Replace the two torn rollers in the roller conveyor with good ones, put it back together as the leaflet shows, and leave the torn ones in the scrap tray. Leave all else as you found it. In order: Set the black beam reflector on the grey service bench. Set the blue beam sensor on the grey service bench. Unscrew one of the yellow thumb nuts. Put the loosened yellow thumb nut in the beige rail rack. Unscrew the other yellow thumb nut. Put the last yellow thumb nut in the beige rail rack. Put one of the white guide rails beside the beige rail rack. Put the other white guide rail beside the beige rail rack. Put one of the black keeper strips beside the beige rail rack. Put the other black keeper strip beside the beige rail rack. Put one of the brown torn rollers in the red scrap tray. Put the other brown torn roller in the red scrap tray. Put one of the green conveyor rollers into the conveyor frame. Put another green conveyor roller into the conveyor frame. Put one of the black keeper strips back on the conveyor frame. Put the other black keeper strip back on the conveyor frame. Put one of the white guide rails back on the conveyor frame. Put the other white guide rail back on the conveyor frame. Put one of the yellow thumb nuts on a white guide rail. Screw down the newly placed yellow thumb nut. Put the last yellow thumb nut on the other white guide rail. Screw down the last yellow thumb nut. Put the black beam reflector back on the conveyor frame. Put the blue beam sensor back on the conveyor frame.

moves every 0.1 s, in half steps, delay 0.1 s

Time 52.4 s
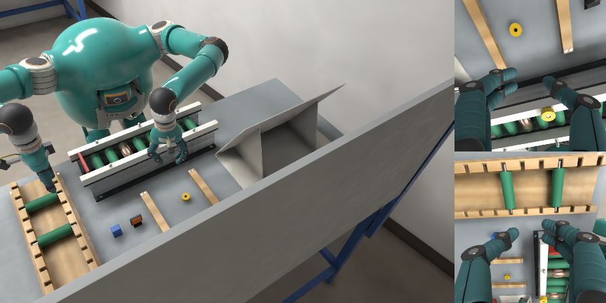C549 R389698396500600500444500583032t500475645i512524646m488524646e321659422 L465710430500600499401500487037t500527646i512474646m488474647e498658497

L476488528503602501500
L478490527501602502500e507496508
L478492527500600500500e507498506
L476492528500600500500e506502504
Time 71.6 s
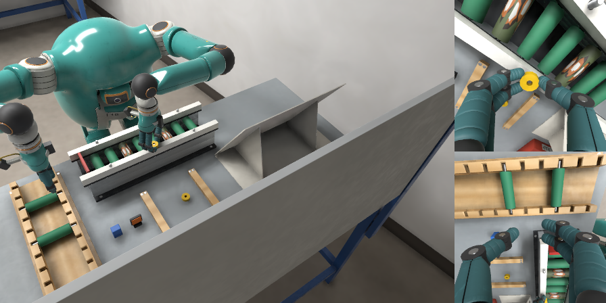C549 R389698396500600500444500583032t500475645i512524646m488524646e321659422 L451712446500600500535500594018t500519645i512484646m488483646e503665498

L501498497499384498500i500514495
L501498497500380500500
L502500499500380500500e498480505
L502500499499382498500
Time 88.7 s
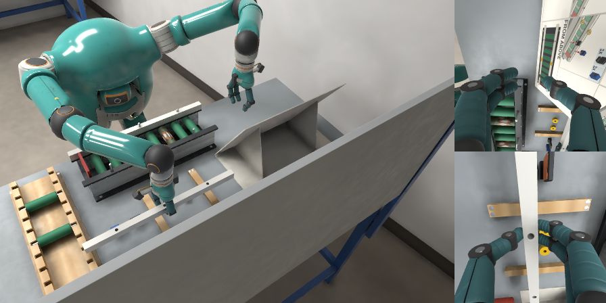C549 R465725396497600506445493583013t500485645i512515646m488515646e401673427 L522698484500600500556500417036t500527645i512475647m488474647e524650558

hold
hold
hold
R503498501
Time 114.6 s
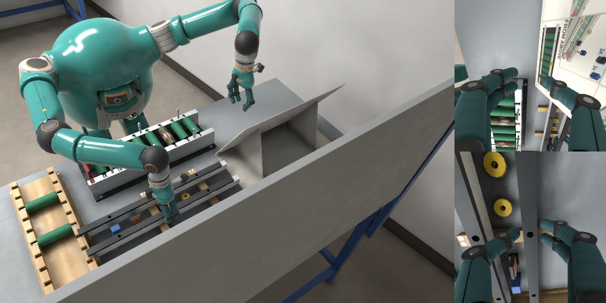C549 R465732395505600496555494417029t500476645i512523647m488522646e391680420 L522698484500600500556500417036t500527645i512475647m488474647e524650558

hold
hold
R500478500
R498458505501504502500t500499500i500501500m500501500
R486450520503518503500
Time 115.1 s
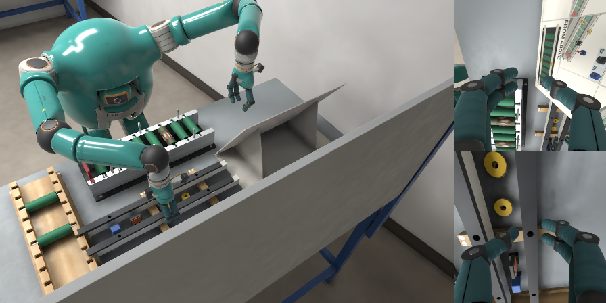C549 R465730395505600496555494417032t500475646i512524647m488524646e391679420 L522698484500600500556500417036t500527645i512474647m488474647e524650558

R472454540507536506500
R455464563510556509500
R444476578511572513500
R440484586510580515500
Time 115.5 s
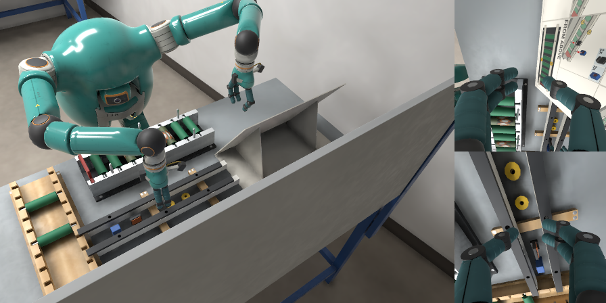C549 R459720404500600499532499405034t500474646i512525647m488525646e387674419 L522698484500600500556500417036t500527645i512475647m488474647e524650558

R439486589509580518500e464474490
R439490589506580521500e462460495
R437490589505580524500
R437492589503580525500
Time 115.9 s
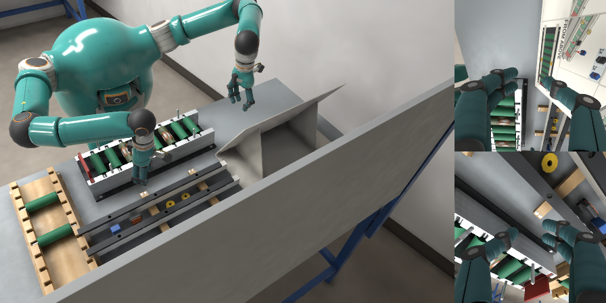C549 R444717426487599509465504406034t500474646i512525647m488525646e376667416 L522698484500600500556500417036t500527645i512475647m488474647e524650558

R442494585501576525500
R451496574500564523500
R461496557499550520500e487482500
R478498532500528511500
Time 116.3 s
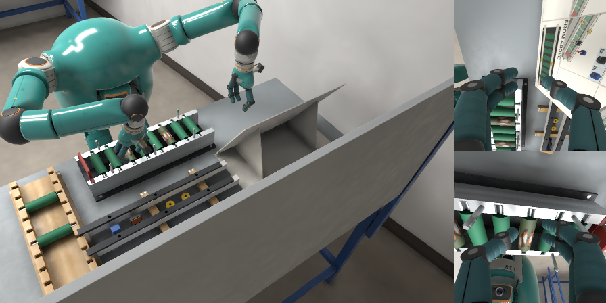C549 R432716441478596517426495433034t500474646i512525647m488525646e373665415 L522698484500600500556500417036t500527645i512474647m488474647e524650558

hold
hold
hold
R502520499500500500500
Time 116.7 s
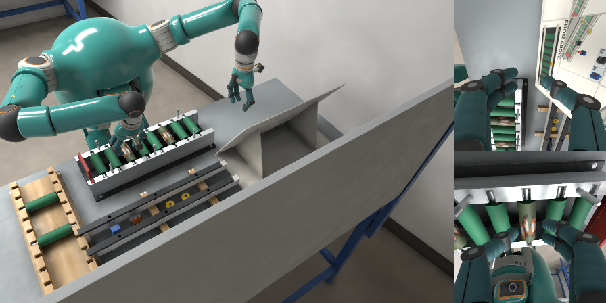C549 R429715446476595519419491443034t500474646i512525647m488525646e371663415 L522698484500600500556500417036t500527645i512475647m488474647e524650558

R504540499
R502544499
R500534500t500505500i500496500m500496500
R500522500i500495500m500495500
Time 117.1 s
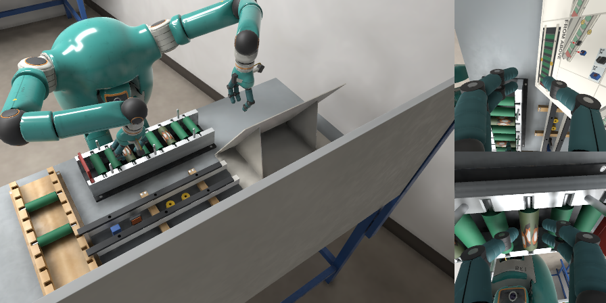C549 R430722445475595519419491443034t500474646i512525647m488525646e372667415 L522698484500600500556500417036t500527645i512474647m488474647e524650558

R500512500t500505500i500495500
Rt500502500i500495500m500495500
R500502500t500505499i500496499m500498500
Rt500513495i500490496m500492497
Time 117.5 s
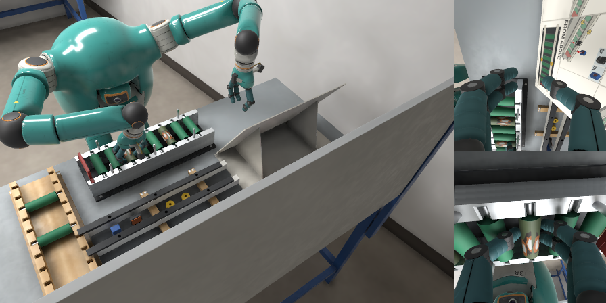C549 R430725445476595519419491443025t500478646i512521647m488520647e372669414 L522698484500600500556500417036t500527645i512475647m488474647e524650558

Rt500521491i500485494m500487495
Rt500522491i500483494m500485495
Ri500483494m500485495
R500496500t500521491
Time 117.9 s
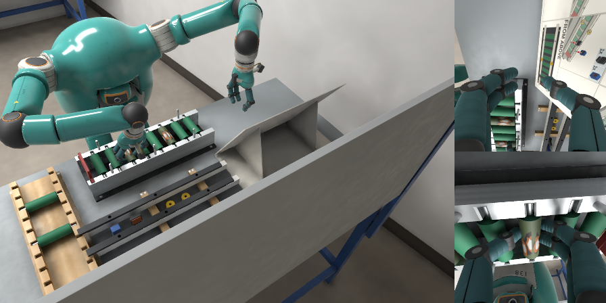C549 R430725445476595519419491443023t500480645i512521646m488519646e372669414 L522698484500600500556500417036t500527645i512474647m488474647e524650558

R500482500
R500462500
R500440500
R500426496498502501500
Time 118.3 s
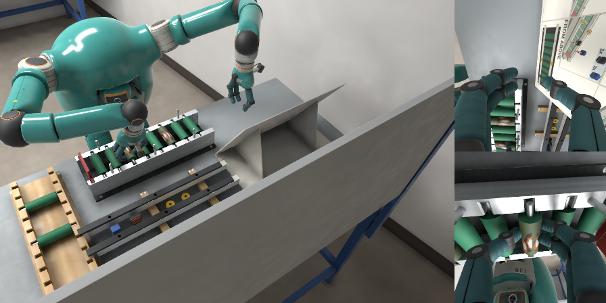C549 R430721445476595519419491443021t500480645i512521646m488517646e372667415 L522698484500600500556500417036t500527645i512475647m488474647e524650558

R499426479494512500500i500481493m500490496
R497436458489526498500t500488506i500505503m500509504e479460508
R494454426481548494500t500484508e459462505
R492474422479552495500
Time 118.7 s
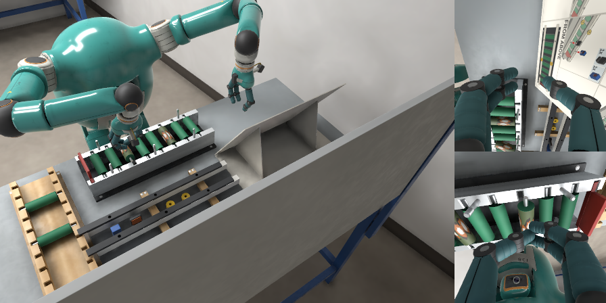C549 R430706441478596517413489452000t500496639i512507642m488508643e370659416 L522698484500600500556500417036t500527645i512475647m488474647e524650558

R497490456488528496500m500503501
R500500489
R501500502500500500500
hold
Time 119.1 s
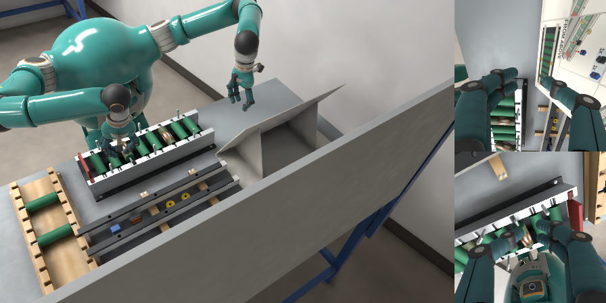C549 R429703430484598512404488474017t500482646i512516646m488517647e364656417 L522698484500600500556500417036t500527645i512475647m488474647e524650558

R500500500
hold
R498502507497498499500t500494500i500506500m500506500
R496510523489492493500t500491500i500510500m500509500
R493518543481484488500
